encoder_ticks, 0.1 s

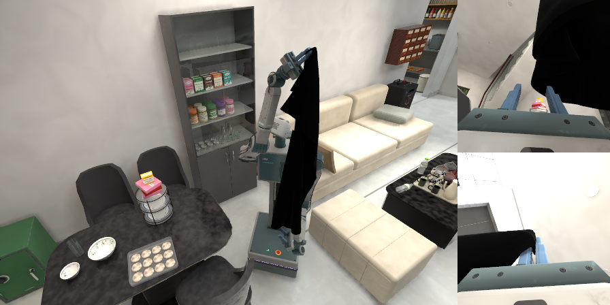R joints 131 -21 57 29 -45 -69, 381 122 1960, 37 65 67, -33 -58 75, 6. L joints -2 -6 79 136 -96 -103, 437 63 861, 6 -61 79, -100 -9 0, 49. Torso joints 706. Camera 1448 114 2162, -79 -28 -55, -28 96 -8
3542,1805,2699,2374,1534,1262,6,2027,1982,2947,3597,953,882,49,706

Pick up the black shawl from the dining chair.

3543,1805,2699,2372,1536,1264,7,2023,1953,2992,3571,983,907,49,706
